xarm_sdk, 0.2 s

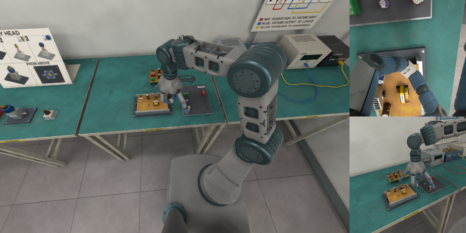R 433 217 87, -2 0 -100, -75 66 1, 11, tips 0 -15 158, 107 0 151, 0 16 157, -114 0 147. Camera 7 168 644, 50 4 -86, 7 -100 0
arm.set_servo_cartesian([433.5, 216.8, 86.7, 179.2, -1.0, -131.2])
arm.set_gripper_position(59)
arm.move_thumb(0.0, -14.7, 157.5)
arm.move_index(107.4, 0.0, 150.5)
arm.move_middle(0.0, 15.5, 157.3)
arm.move_ring(-114.0, 0.0, 146.7)

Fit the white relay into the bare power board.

arm.set_servo_cartesian([433.7, 228.1, 86.6, 178.9, -0.7, -121.7])
arm.set_gripper_position(0)
arm.move_thumb(0.0, -10.2, 155.3)
arm.move_index(107.0, 0.0, 150.7)
arm.move_middle(0.0, 7.9, 153.5)
arm.move_ring(-114.2, 0.0, 146.3)
